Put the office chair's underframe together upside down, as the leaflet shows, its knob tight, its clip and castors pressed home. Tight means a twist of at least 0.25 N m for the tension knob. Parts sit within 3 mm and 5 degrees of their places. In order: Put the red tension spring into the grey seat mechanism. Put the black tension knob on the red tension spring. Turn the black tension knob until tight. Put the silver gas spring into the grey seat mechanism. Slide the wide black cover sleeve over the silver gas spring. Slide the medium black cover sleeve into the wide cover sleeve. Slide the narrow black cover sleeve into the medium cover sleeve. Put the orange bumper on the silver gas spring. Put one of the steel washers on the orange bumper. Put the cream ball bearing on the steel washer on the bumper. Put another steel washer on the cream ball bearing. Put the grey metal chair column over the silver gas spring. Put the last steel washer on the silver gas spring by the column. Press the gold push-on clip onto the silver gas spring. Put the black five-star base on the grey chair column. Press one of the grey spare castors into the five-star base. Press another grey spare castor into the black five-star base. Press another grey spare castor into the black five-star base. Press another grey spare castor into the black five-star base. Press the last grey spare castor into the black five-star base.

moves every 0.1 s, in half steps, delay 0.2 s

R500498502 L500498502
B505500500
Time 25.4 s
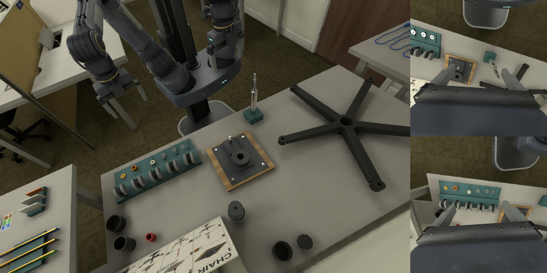C553 R409606372500600500581500558110e393535447 L500601408500600500581500558110e516533484

B517500500
B532500500
L507502497 B546500500
B552500500
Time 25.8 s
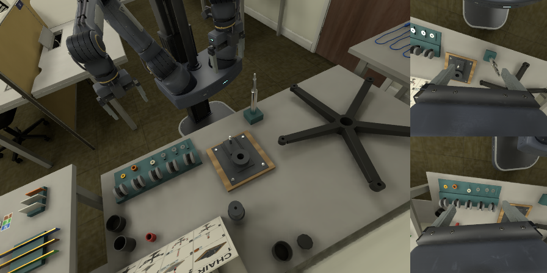C553 R413606366500600500581500558110e398535442 L504601403500600500581500558110e521533478

B555500499
R502498502 B550500499
B539500500
B524500500
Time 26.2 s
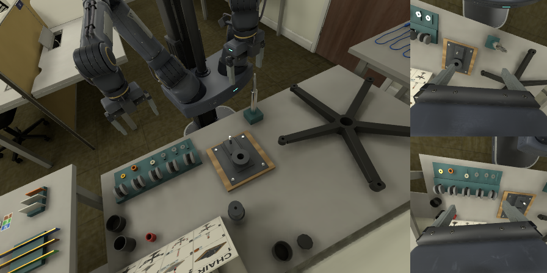C553 R427606347500600500582500558110e410535424 L518601383500600500582500558110e533533460

hold
hold
hold
hold
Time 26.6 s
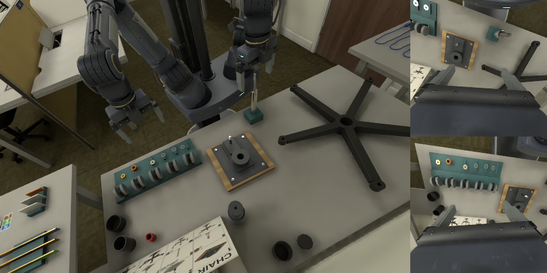C553 R429606343500600500582500558110e414535419 L520601380500600500582500558110e537533456

hold
hold
hold
hold
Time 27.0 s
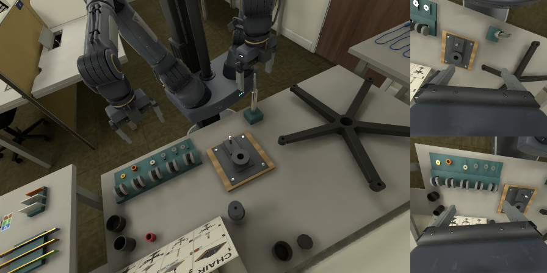C553 R430606343500600500582500558110e414535419 L521601379500600500582500558110e537533455

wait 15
R498510487500502500496 L502500509500502500496
R494526468500502500490 L503502517500502500490
R489540449500504500500 L504504523500504500500
R487550437500506500483 L505504529500506500483
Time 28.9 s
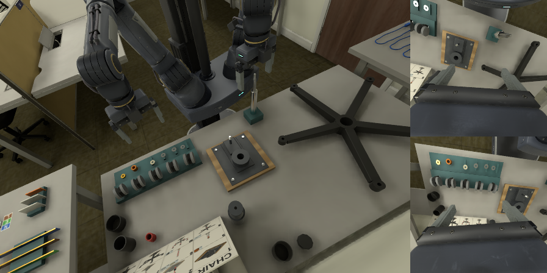C553 R429608341500600500582500557110e416534415 L521601380500600500582500557110e537533456

R488554433498506500500 L504504531500506500500
R486554430498506500492 L506506532500506500493
R484552430498506502500 L506506532500506500500
R485552428498506502493 L506506532500506500493
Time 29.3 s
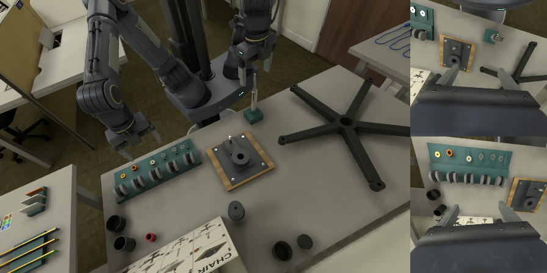C553 R427619327500600501584499554087e424535398 L522603386500600500584500554087e539532462

R484554430498506500500 L506506534500506500500
R486552434498506500493 L504506533500506500494
R486552432498506500500 L504506531500506500500
R486552432498506500493 L505506529500506500493
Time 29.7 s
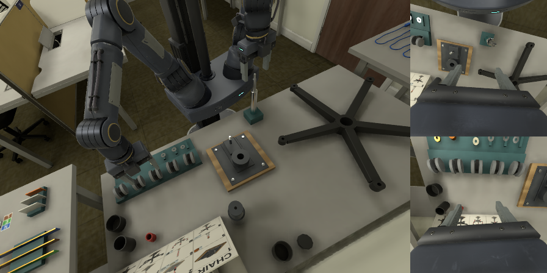C553 R423631311500600501587500550073e430541380 L523604392500600500587500550073e542531468

R486554430498506500500 L506508532500506500500
R486554430498506500494 L506508534500506500493
R486554430500506500500 L504506531500506500500
R486552430498506502493 L505506529500506500494
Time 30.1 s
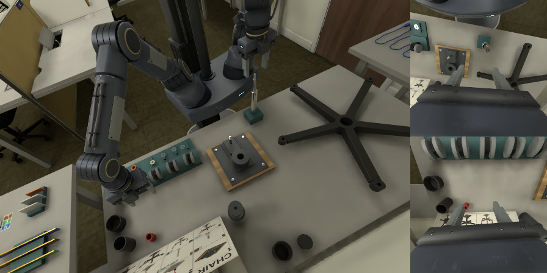C553 R420643296500600500589499546060e432553364 L524606398500600500589500546060e544531473

R484554430498506502500 L505508529500506500500
R485550436498506500500 L505508529500506500497
R488538453498506500500 L504506523
R494524468 L503502517500502500500
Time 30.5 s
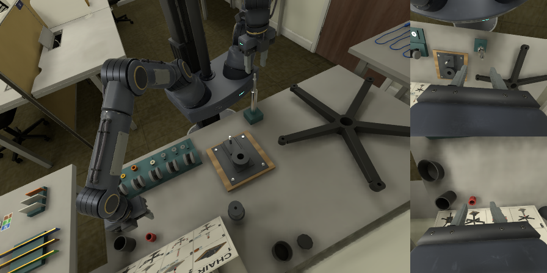C553 R416655281500600501591500542052e432570350 L525608404500600500591500542050e545531479

R497510485
R499500496500500500503 L501500504
hold
hold
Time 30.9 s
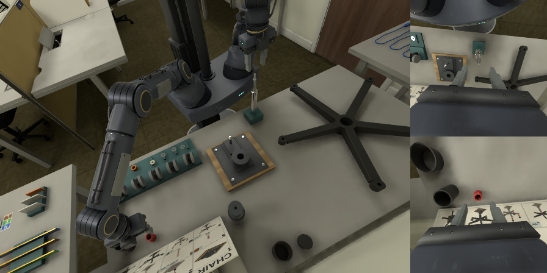C553 R415660275500600500591500540052e432576347 L526609407500600500591500540050e546531480

hold
R502498502498500500503
R502498502498500500495
hold
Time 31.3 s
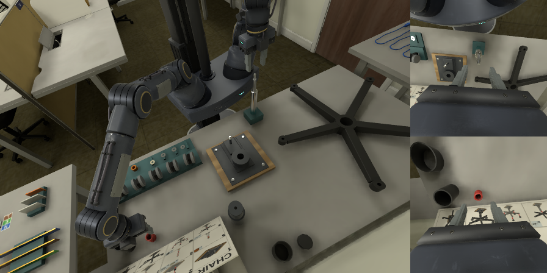C553 R415660274500600500592500540055e432576347 L526609407500600500591500540050e546531480

R500496502
hold
hold
hold
hold
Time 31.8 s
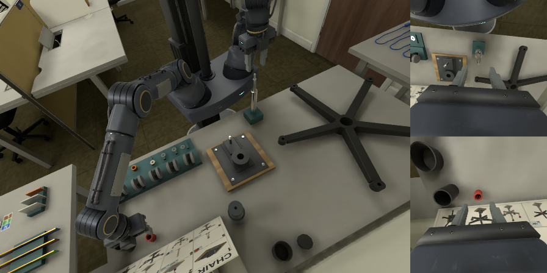C553 R415660274500600500591500540050e432576347 L526609407500600500591500540050e546531480

R501496504 L501498506
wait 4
R500496502
hold
hold
hold
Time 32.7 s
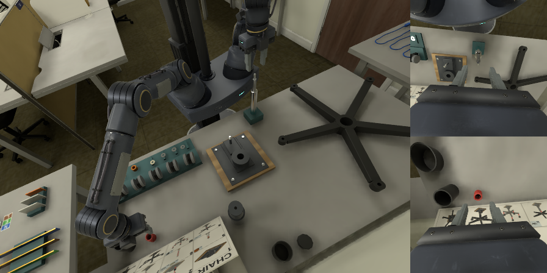C553 R415660275500600500591500540050e432575347 L526609407500600500591500540050e546531481

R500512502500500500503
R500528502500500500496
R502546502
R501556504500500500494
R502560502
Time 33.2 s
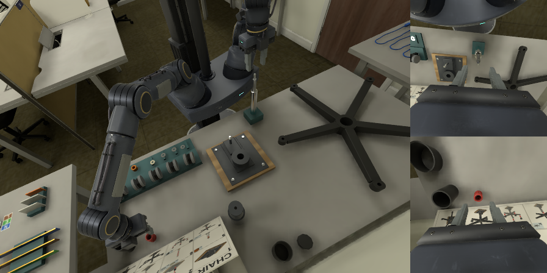C553 R415664274500600500592500540050e431578346 L526609407500600500591500540050e546531481

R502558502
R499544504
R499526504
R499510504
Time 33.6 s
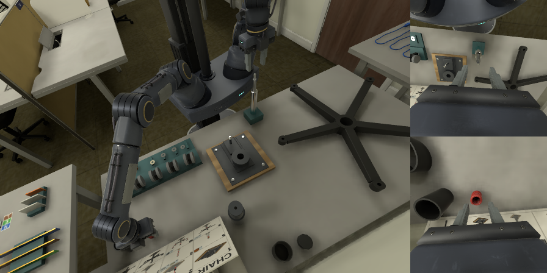C553 R415677275500600500591500540044e431584343 L526609407500600500591500540050e546531481

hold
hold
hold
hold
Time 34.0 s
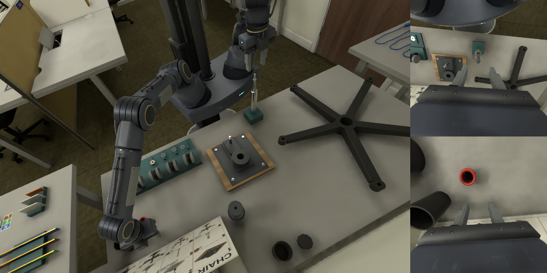C553 R415680275500600500591500540044e431585343 L526609407500600500591500540050e546531481

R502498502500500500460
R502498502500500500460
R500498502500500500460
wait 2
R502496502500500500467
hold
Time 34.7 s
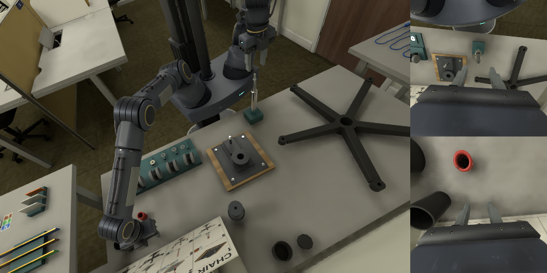C553 R415680275500600500592500540026e431585343 L526609407500600500591500540050e546531481

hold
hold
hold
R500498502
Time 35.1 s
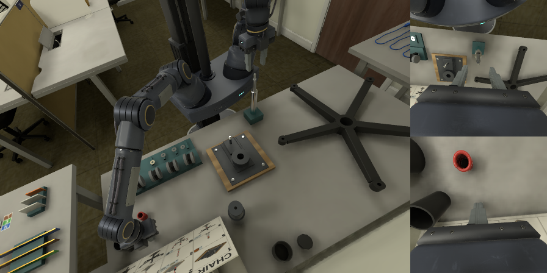C553 R415680275500600500592500540000e431585343 L526609407500600500591500540050e546531481

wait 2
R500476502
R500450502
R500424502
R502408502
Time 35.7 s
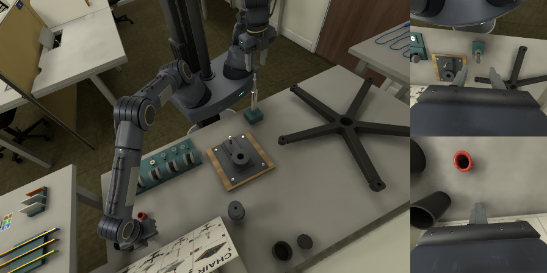C553 R415677275500600500591500540000e431582344 L526609407500600500591500540050e546531481

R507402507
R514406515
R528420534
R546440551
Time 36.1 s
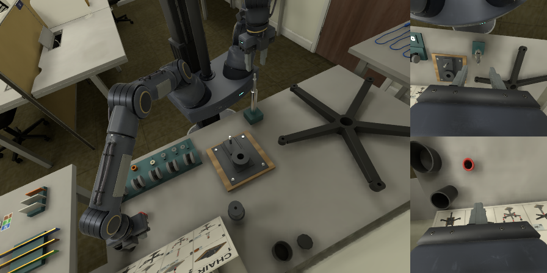C553 R415658276500600500591500540000e432571349 L526609407500600500591500540050e546531481

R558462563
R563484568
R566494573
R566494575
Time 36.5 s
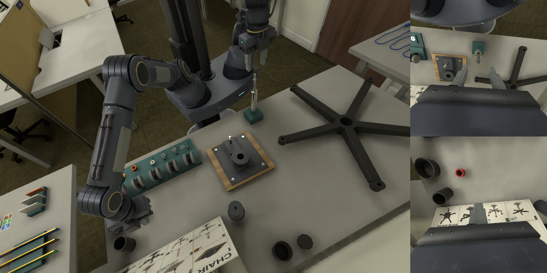C553 R424647285500600500591500540000e435559357 L526609407500600500591500540050e546531481

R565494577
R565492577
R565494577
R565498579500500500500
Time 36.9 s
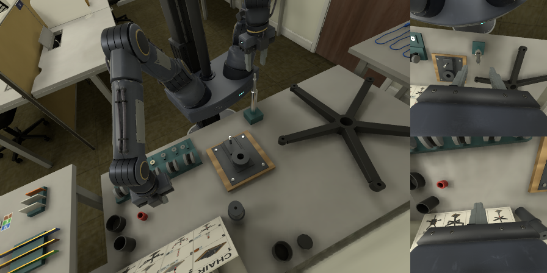C553 R440646302500600500592500540000e439546371 L526609407500600500591500540050e546531480

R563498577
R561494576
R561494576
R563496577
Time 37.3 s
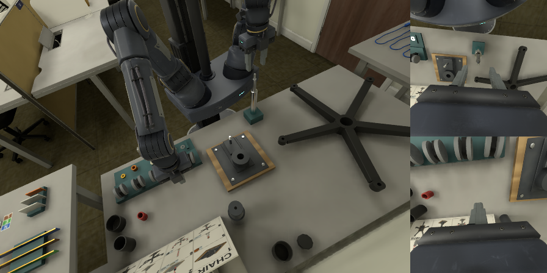C553 R454646318500600500592500540000e439539381 L526609407500600500591500540050e546531480

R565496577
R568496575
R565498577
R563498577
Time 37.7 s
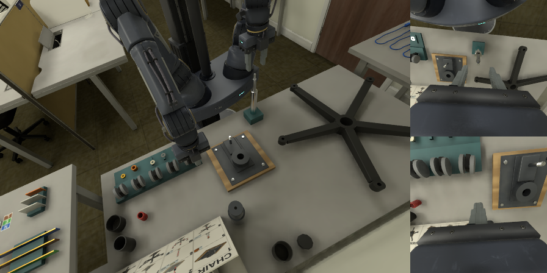C553 R468645334500600500592500540000e439536388 L526609407500600500591500540050e546531480

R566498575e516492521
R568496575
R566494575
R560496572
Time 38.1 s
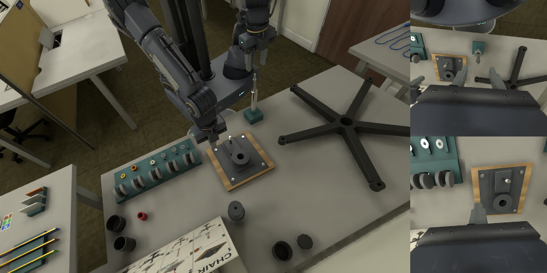C553 R483645350500600500592500540000e442534393 L526609407500600500591500540050e546531480

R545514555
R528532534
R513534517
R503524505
